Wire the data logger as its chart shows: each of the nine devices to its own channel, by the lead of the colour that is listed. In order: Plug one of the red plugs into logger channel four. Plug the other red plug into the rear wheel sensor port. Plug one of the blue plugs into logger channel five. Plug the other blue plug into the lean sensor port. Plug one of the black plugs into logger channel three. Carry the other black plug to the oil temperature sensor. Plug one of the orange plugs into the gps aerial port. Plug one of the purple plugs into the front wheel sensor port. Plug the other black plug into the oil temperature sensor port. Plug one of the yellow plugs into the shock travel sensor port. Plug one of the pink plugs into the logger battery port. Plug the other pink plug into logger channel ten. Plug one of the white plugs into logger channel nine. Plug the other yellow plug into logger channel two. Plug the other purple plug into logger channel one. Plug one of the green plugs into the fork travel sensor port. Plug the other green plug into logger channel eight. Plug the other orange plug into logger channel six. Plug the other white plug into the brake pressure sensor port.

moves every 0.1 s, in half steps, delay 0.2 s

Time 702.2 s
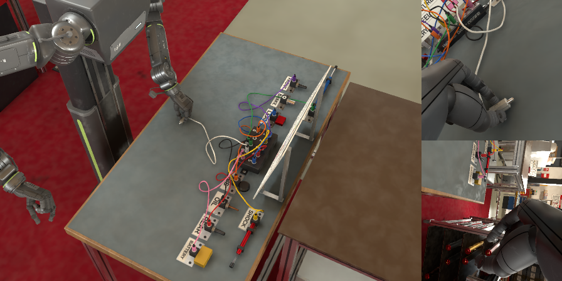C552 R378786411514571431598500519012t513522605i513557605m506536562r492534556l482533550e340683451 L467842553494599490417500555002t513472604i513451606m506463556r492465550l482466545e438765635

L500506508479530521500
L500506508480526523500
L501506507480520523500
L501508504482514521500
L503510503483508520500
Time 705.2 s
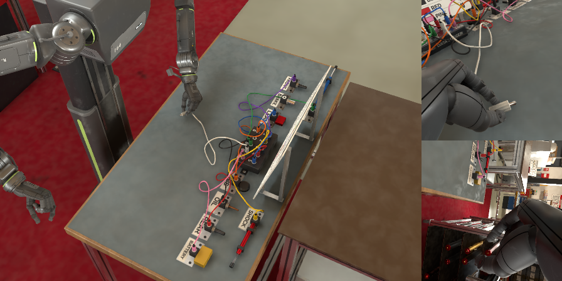C552 R378786411514571431598500519012t513522605i513557605m506536562r492534556l482533550e340683451 L471836558464589471437500578002t512472605i513451606m506463557r491465550l482466545e470751646

L561464524523514466500t501493498
L559472523524516465500
L557474523524516465500t501494499i501505498
L555476521523516463500
L554480520521516465500
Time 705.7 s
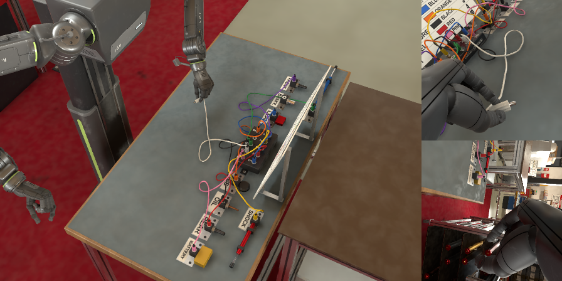C552 R378786411514571431598500519012t513522605i513557605m506536562r492534556l482533550e340683451 L487824565487599491445500584002t512472604i513451606m506463557r491465551l482466546e480739650

L552484516520516463500
L551488514520516463500
L549488513518516462500
L549490513518516462500
L549492510516518462500
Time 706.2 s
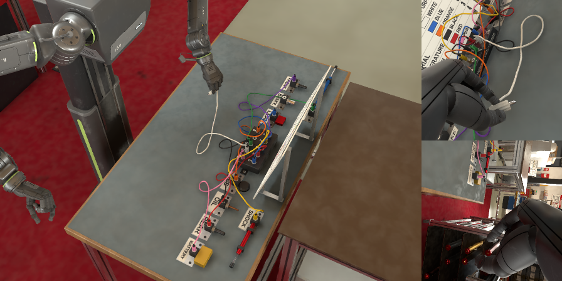C552 R378786411514571431598500519012t513522605i513557605m506536562r492534556l482533550e340682451 L499818569515599507456500590002t512471605i513451606m506463557r491465551l482466546e482736650

L551494511516518462500
L554494511514518460500e507496496
L555496513513516459500
L557498514513516459500
L557500514511518460500
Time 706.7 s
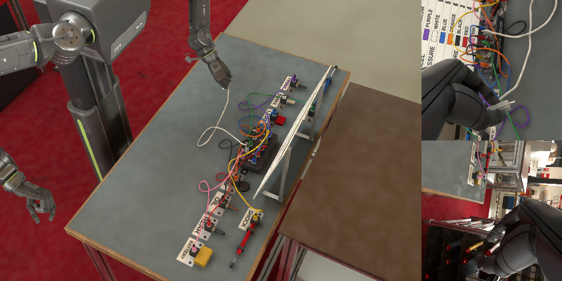C552 R378786411514571431598500519012t513522605i513557605m506536562r492534556l482533550e340682451 L511814571544589514469500595002t512471605i513451606m506463557r491465551l482466546e483735650

L558502516510518459500
L559504514507518459500
L562506511507516459500
L566510513507518459500
L572512513507518459500
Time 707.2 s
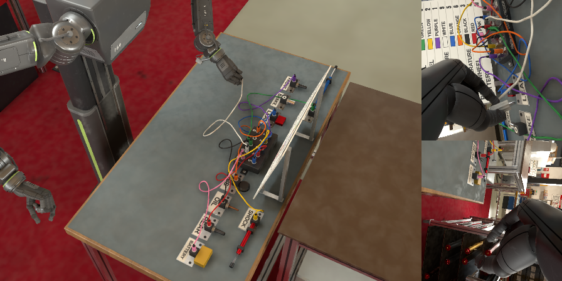C552 R378786411514571431598500519012t513522605i513557605m506536562r492534556l482533550e340682451 L524812574568572513480500598002t513471605i513451606m506463557r491465551l482466546e483735650

L579520514504518459500
L588526514503516460500
L596532511501514467500i501507498
L599540506501510476500t501494498m500500499r500500499e520540458
L598550502t501493498i501508498l500500499
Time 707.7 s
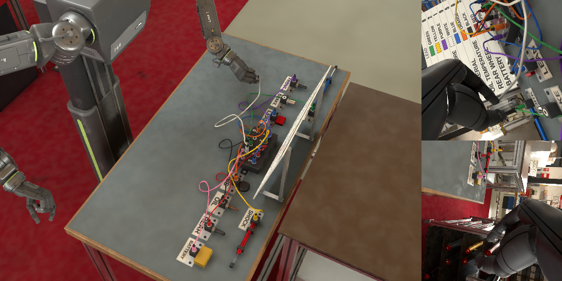C552 R378786411514571431598500519012t513522605i513557605m506536562r492534556l482533550e340682451 L543814576589545505495500600002t513471605i513451606m506463557r491465551l482466546e482743646

L593558497m500500498
L578560493r500499499l500499499
L561558490t500492498i501508498r500499499
R499508501 L541550490
L525540494
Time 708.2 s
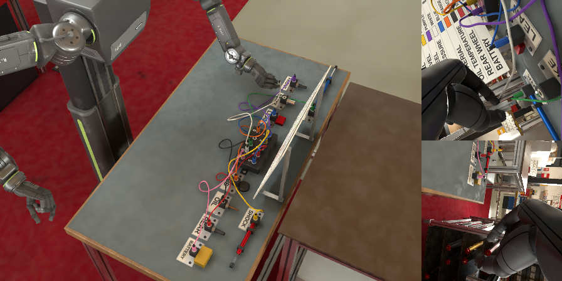C552 R378786411513571431598500519012t513522605i513557605m506536562r492534556l482533550e340682451 L563823576593537501498500600002t513471605i513452606m506463556r491465550l482466545e488752633

L511528497t501491498i502509497r500500499l500500499
hold
Lt501493498i501507498
Lm500500501r500500501l501501501
hold
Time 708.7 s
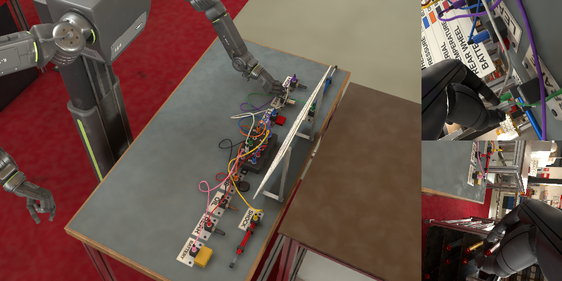C552 R378786411513571431598500519012t513522605i513557605m506536562r492534556l482533550e340683451 L567829574593538502498500600001t512471605i514452606m506463555r491465549l482465544e490754627

hold
hold
L499510501
L497512503
hold
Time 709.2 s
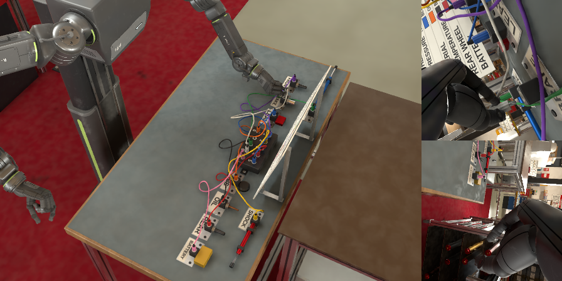C552 R378786411513571431598500519012t513522605i513557605m506536562r492534556l482533550e340683451 L567829574593538502498500600001t512471605i513451606m506463556r491465550l482466545e490754627

hold
hold
L494506503
L490506504500502500500
L484508510500510506500
L480510514501516510500
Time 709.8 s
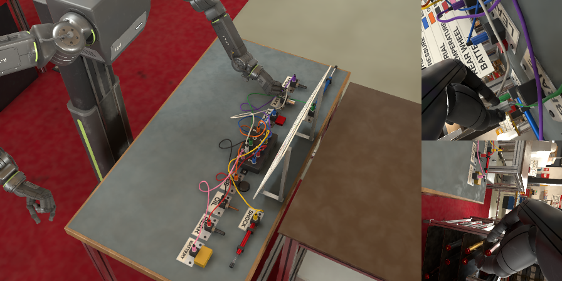C552 R378786411513571431598500519012t513522605i513557605m506536562r492534556l482533550e340683451 L566829575593538502498500600001t512471605i513452606m506463556r491465550l482466545e490754627

L482510516500522514500
L484510513500526517500m500500501r500501501l500500501
L489512511501528518500
L491514511504528518500t501494499
L493520510504528518500
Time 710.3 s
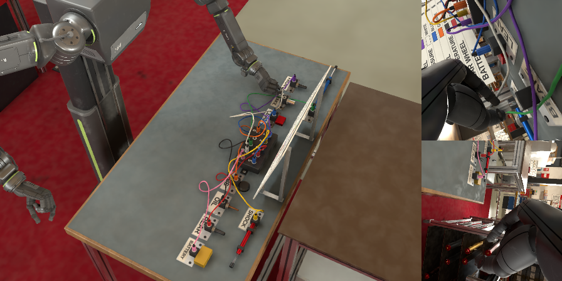C552 R378786411514571431598500519012t513522605i513557605m506536562r492534556l482533550e340683451 L562830577588547487514500599001t512471605i513452606m506463557r492466551l482466546e494749630

L494524508503526517500
L496528507503518511500
L496528501501510507500i501506498
L497526500
L500520500501502501500m500500501
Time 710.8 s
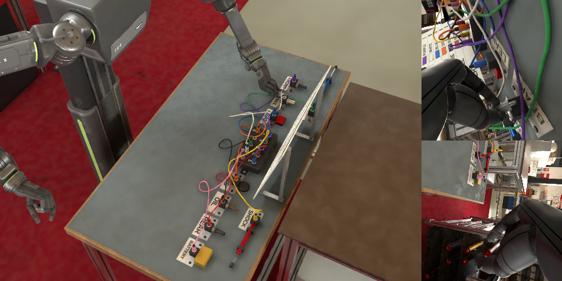C552 R378786411513571431598500519012t513522605i513557605m506536562r492534556l482533550e340683451 L561834578580555475530500596001t513471605i513452606m506463557r492466551l482466546e499746627

hold
hold
hold
L500510497
L500512494t500494498i501505498r500500501l500500501
L501512493t500495498i501505499
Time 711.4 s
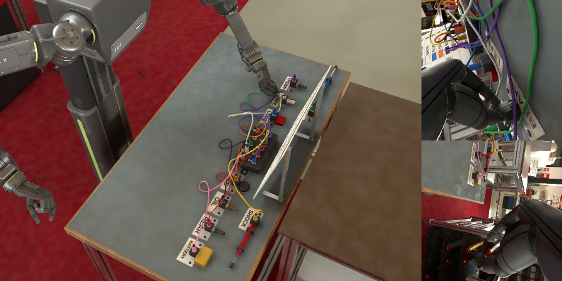C552 R378786411513571431598500519012t513522605i513557605m506536562r492534556l482533550e340683451 L561836577579556474531500595001t513471605i513452606m506463558r492466551l482466546e499748624

Lm500500501r500500501
L503508497r500500501
L504510499l500500501
L504510499i500505498r500500501
L507510499m500500501
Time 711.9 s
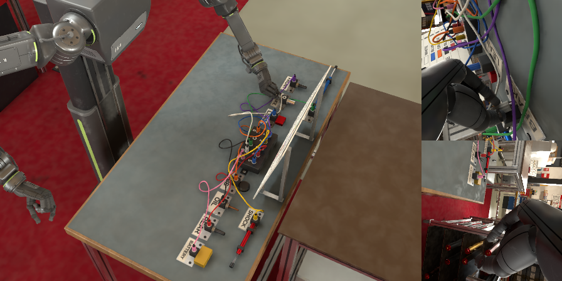C552 R378786411513571431598500519012t513522605i513557605m506536562r492534556l482533550e340683451 L562837576579556474531500595001t512471605i514452606m506463559r492466552l482466547e499749623

Li500504499
L507508496
L507508496t500495499
hold
hold
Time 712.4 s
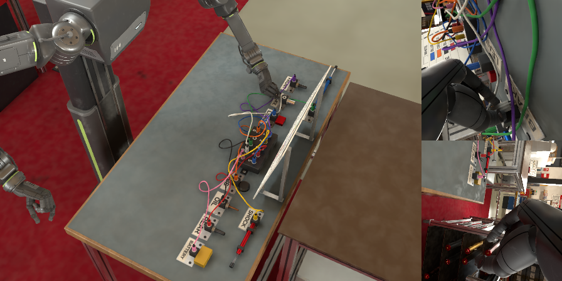C552 R378786411514571431598500519012t513522605i513557605m506536562r492534556l482533550e340683451 L562837576579556475531500595002t513472605i513452606m506463560r492466553l482466548e499749621

hold
hold
L507510499500504500500t499497499i500502499
L507510501500510500500t500499500i500499500
L507510501500514500500t500501500
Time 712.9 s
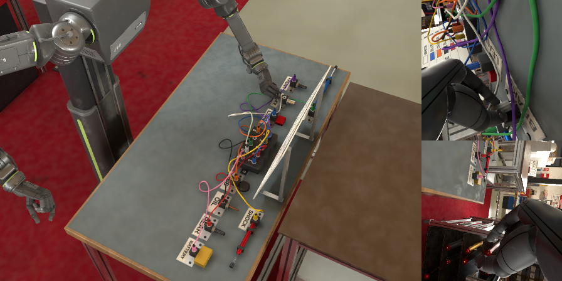C552 R378786411514571431598500519012t513522605i513557605m506536562r492534556l482533550e340683451 L562837576578556474531500595002t513473605i513452606m506463560r492466553l482466548e499749621

L504510501500516500500t500501500i500498500
L503510500t500502500i500497500
Lt500502500i499496500
Lt500503499i499496500
hold
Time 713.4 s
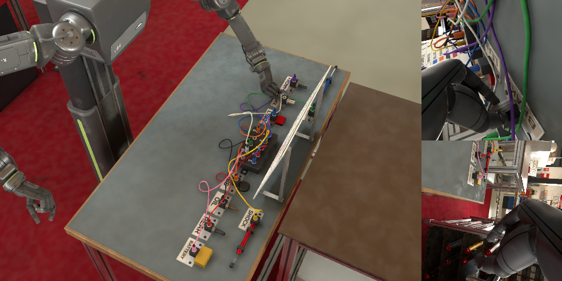C552 R378786411514571431598500519012t513522605i513557605m506536562r492534556l482533550e340683451 L563837576576556467540500592007t513475605i513450606m506463560r492466553l482466548e500750617

Li500499500
Lt500502500
Lt500502501
hold
Lt500503501
L500510500
Lt500495500i501507499m499500502r500501503l501501502
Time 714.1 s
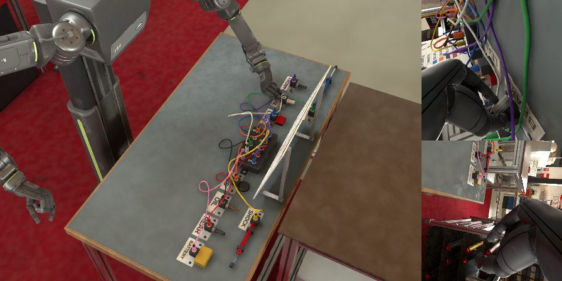C552 R378786411514571431598500519012t513522605i513557605m506536562r492534556l482533550e340683451 L563837576576556467540500592009t513476605i513448606m506463560r492466553l482466548e500750617

Li501507500
Lt500494500i501507500r500500502
Lt500497499i500502499
Lt501492498i501506497m500500499r500499499l500500499
Li501506497m501500497r500500497l500500498
Lt501490498i501507498
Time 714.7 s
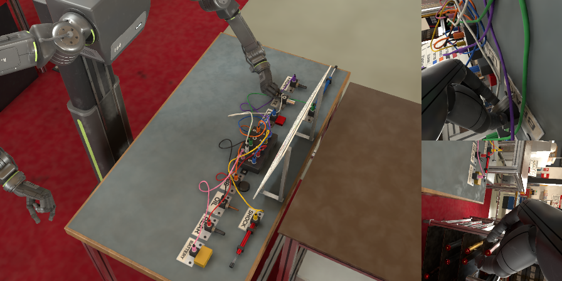C552 R378786411514571431598500519012t513522605i513557605m506536562r492534556l482533550e340683451 L562837576576556468539500592005t512476605i513453606m505463562r492466556l483467550e500750617

Lm500500497l500500498
Lt501491498m500500497r500500498l500500498
hold
hold
L500504500i501507497m500500499r500499498l500499499
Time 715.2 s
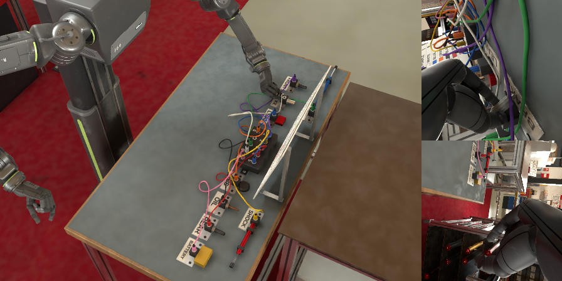C552 R378786411514571431598500519012t513522605i513557605m506536562r492534556l482533550e340683451 L562837576576556468539500592004t512475605i513453606m505463557r492466552l482467547e500750617

L499498499t501491497m500500499
L499490501l500499499
L499484504m500500499r500499499l500499499
L500480506499498499500i501508498r500499499
L503478503497494494500
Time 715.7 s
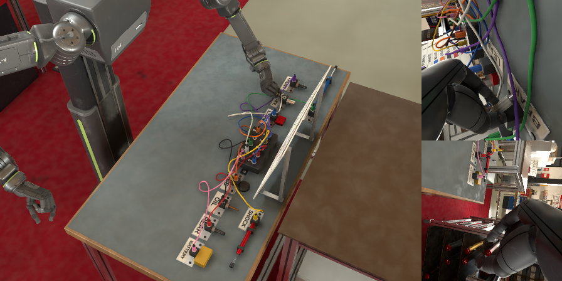C552 R378786411513571431598500519012t513522605i513557605m506536562r492534556l482533550e340683451 L563835576576556468539500592004t512474604i513453605m506463556r492465550l482466545e501748621

L504480501496488490500
L506484497493482484500
L507492496493480482500
L508496497493478479500
L510500496494478477500
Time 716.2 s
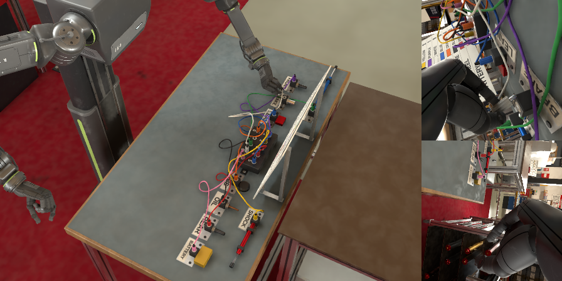C552 R378786411513571431598500519012t513522605i513557605m506536562r492534556l482533550e340683451 L564829576583549474530500595003t512474604i513453606m506463555r492464549l482466545e499745627

L513504496494480477500
L514508494496484482500
L516510493497488486500
L514512494
L513510496
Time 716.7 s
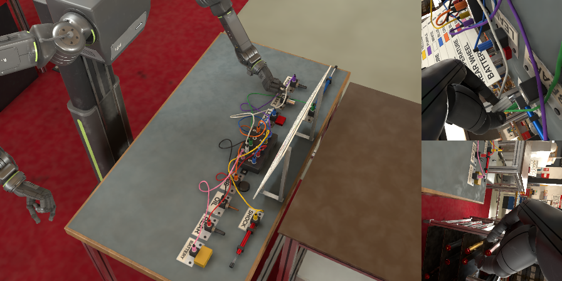C552 R378786411513571431598500519012t513522605i513557605m506536562r492534556l482533550e340683451 L567828575592537483518500598003t512474604i513453606m506463555r492464549l482466545e496750626

hold
L503508500500498500500
L499508501
hold
L499508501
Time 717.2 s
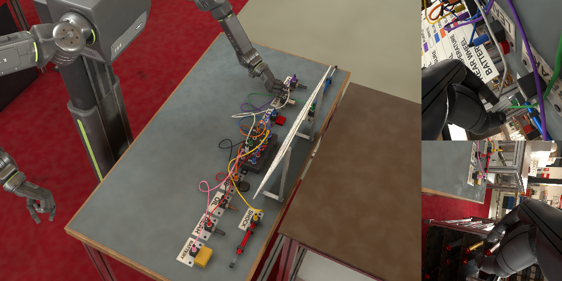C552 R378786411513571431598500519012t513522605i513557605m506536562r492534556l482533550e340683451 L569829574593534486515500599003t512474604i513453606m506463555r492464549l482466545e495752623

hold
L500512500
L500516500
L500520500
L499520501
L499518501
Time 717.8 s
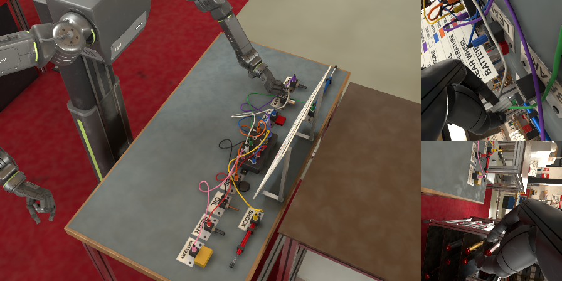C552 R378786411513571431598500519012t513522605i513557605m506536562r492534556l482533550e340683451 L569830574593534486515500599003t512474604i513453606m506463555r492464549l482466545e495753622

L497518500
hold
L496514501
L493512501
L492510500
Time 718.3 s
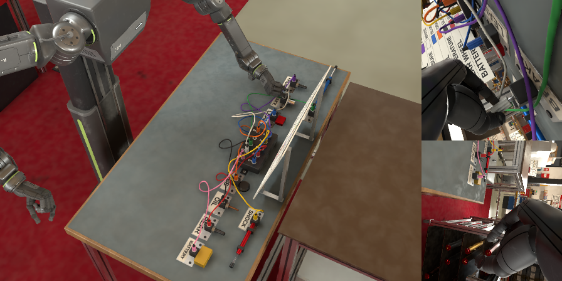C552 R378786411513571431598500519012t513522605i513557605m506536562r492534556l482533550e340683451 L569831574593534486515500599003t511473604i513453606m506463555r492464549l482466545e495754620

L492510500
L493510501
hold
hold
hold
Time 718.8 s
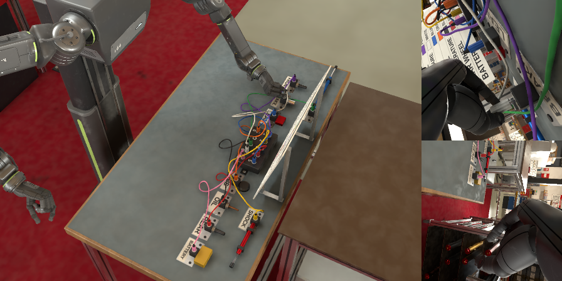C552 R378786411514571431598500519012t513522605i513557605m506536562r492534556l482533550e340683451 L568832574593534486515500599003t510473604i513453606m506463555r492464549l482466545e494754621

L497512506t504487497i503514495
L497514508t504480494i504520491m500500499r500500499
L496518510t505479492i504522489l500500499
L497522511t505479492i504523489m500499498r500500498
L499524510t505479492r500499498l500499499
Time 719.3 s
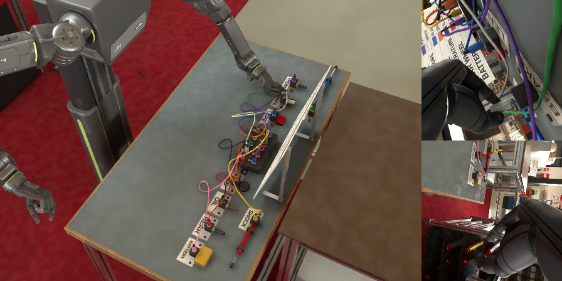C552 R378786411514571431598500519012t513522605i513557605m506536562r492534556l482533550e340683451 L567832574593534486515500599001t510472604i514452606m506463555r492464549l482466545e494755621

L500524508l500499499
L500526508m500500499
L501522507
L501518507
hold
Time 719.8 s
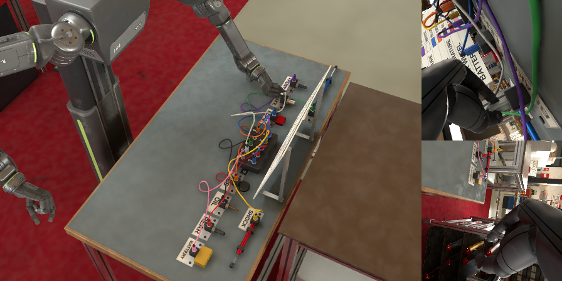C552 R378787411514571431598500519012t513522605i513557605m506536562r492534556l482533550e340683451 L567834575593533485515501599001t508470604i513451606m506462553r492464547l482465543e494757618

hold
hold
L500510506t507482493i504522490m500500501
L499506504t506492497i502511495m500501504r500500502l501502502
Lt505503500i500498498m500501507r500503505l501502505
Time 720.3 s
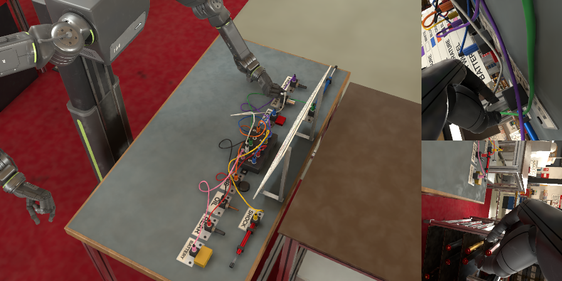C552 R378787411514571431598500519012t513522605i513557605m506536562r492534556l482533550e340683451 L567834575593533485515501599001t507470604i513451606m506462553r492464547l482465543e494757617

L497506503t505507501i500494499m500501507r500502507l501502506
L490502504t505507501i500494499
L483494506t502505501m500501503r500500504l500500503
L472490508t500503500i499497500m500500502
L466482508t499503500i499496500
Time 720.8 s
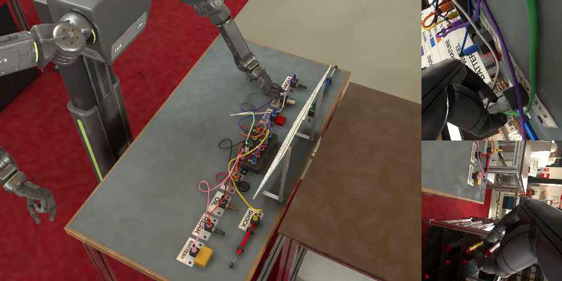C552 R378786411513571431598500519012t513522605i513557605m506536562r492534556l482533550e340683451 L566834575593534486515500599010t513476604i513445605m506463561r492466554l483467549e494756620

L458468508t500505500i500495500
L449454508t500503500i500497500
L441438508t500507500i500493500
L435426506t500503500i500497500
L432416508t500508500i500493500
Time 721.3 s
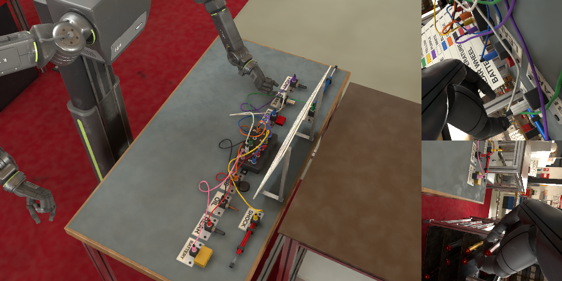C552 R378786411514571431598500519012t513522605i513557605m506536562r492534556l482533550e340683451 L556824577593535486515500599018t513482604i513439605m506463563r492466556l482467550e490747636

L431412510t500503500i500498500
L436416510t500507500i500493500
L446428508t500510500i500491500
L459446507
L472464506
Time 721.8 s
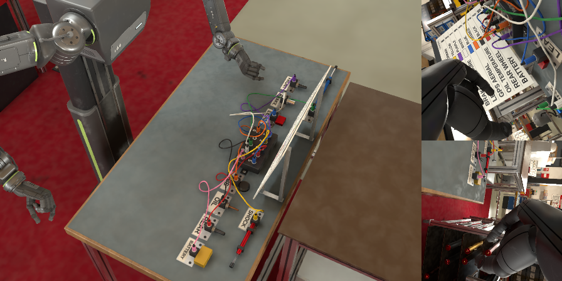C552 R378786411514571431598500519012t513522605i513557605m506536562r492534556l482533550e340683451 L542805579593535486515500599032t513491604i513429605m506463563r492466556l482467550e486731651

L484482504
hold
hold
L500508500
hold
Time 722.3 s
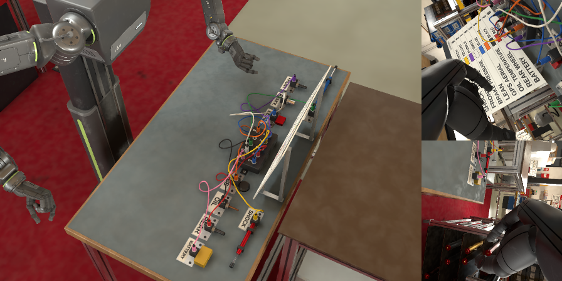C552 R378786411514571431598500519012t513522605i513557605m506536562r492534556l482533550e340683451 L538799580593534486515500599040t513497604i513425605m506463563r492466556l482467550e485726653

hold
hold
hold
hold
hold
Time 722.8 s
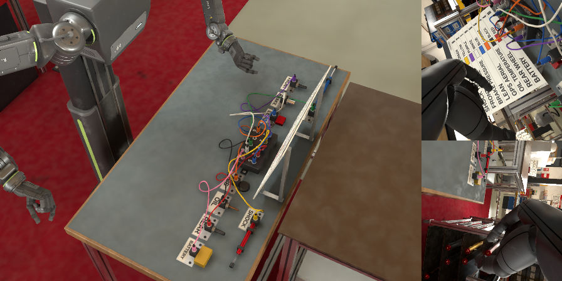C552 R378786411514571431598500519012t513522605i513557605m506536562r492534556l482533550e340683451 L538799579593534486515500599040t513497604i513425605m506463563r492466556l482467550e485726653

hold
hold
hold
hold
hold
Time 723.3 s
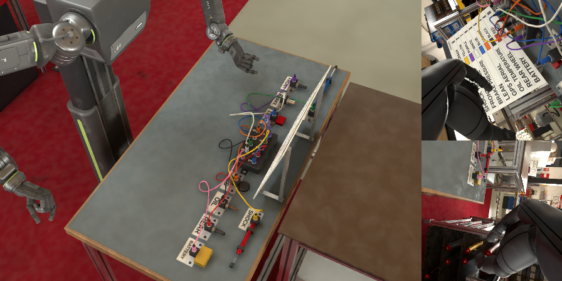C552 R378786411514571431598500519012t513522605i513557605m506536562r492534556l482533550e340683451 L538799579593534486515500599040t513497604i513425605m506463563r492466556l482467550e485726653

done
